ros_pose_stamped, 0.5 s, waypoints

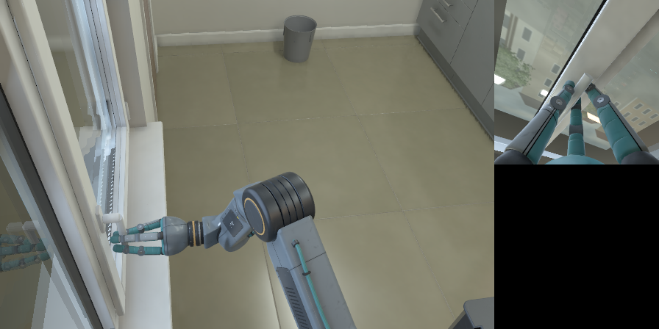R 475 -444 1084, 100 -2 0, 2 100 -5, 17, tips 0 -12 155, 12 12 155, -18 9 156. Camera 327 188 1989, -14 -67 -73, -99 15 5
pose: {position: {x: 0.4749, y: -0.4440, z: 1.0837}, orientation: {x: -0.012, y: 0.706, z: -0.025, w: 0.707}}
gripper: {position: 0.0168}
thumb: {thumb_x: 0.0000, thumb_y: -0.0122, thumb_z: 0.1547}
index: {index_x: 0.0121, index_y: 0.0123, index_z: 0.1554}
middle: {middle_x: -0.0176, middle_y: 0.0088, middle_z: 0.1562}

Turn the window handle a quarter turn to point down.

pose: {position: {x: 0.4786, y: -0.4287, z: 1.0836}, orientation: {x: 0.001, y: 0.707, z: 0.002, w: 0.707}}
gripper: {position: 0.0427}
thumb: {thumb_x: 0.0000, thumb_y: 0.0512, thumb_z: 0.1070}
index: {index_x: 0.0122, index_y: 0.0115, index_z: 0.1552}
middle: {middle_x: -0.0192, middle_y: -0.0054, middle_z: 0.1539}
